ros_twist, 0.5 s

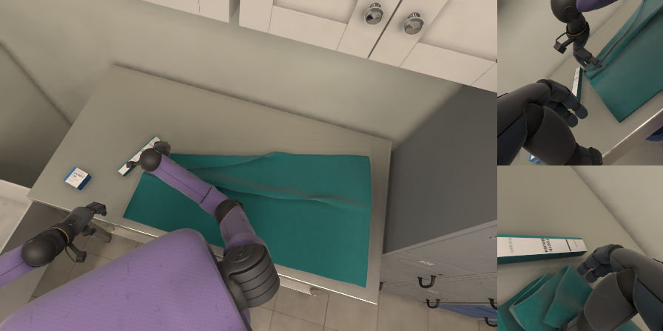R 560 -197 26, -6 4 -100, 86 -50 -7, 76, tips 17 -4 105, 26 88 107, 7 88 107. L 416 60 98, 11 -10 -99, -70 70 -15, 41, tips 17 -12 106, 26 -68 107, 7 -68 107. Camera 20 -188 1034, 34 -26 -91, -48 -87 7

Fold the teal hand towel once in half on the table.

right_twist: {linear: {x: 0.013, y: -0.006, z: -0.002}, angular: {x: 0.00, y: 0.00, z: 0.00}}
right_gripper: {position: 0.056}
right_thumb: {thumb_x: 0.000, thumb_y: 0.019, thumb_z: 0.000}
right_index: {index_x: 0.000, index_y: -0.015, index_z: 0.000}
right_middle: {middle_x: 0.000, middle_y: -0.015, middle_z: 0.000}
left_twist: {linear: {x: 0.000, y: 0.000, z: 0.000}, angular: {x: 0.00, y: 0.00, z: 0.00}}
left_gripper: {position: 0.041}
left_thumb: {thumb_x: 0.000, thumb_y: 0.000, thumb_z: 0.000}
left_index: {index_x: 0.000, index_y: 0.000, index_z: 0.000}
left_middle: {middle_x: 0.000, middle_y: 0.000, middle_z: 0.000}
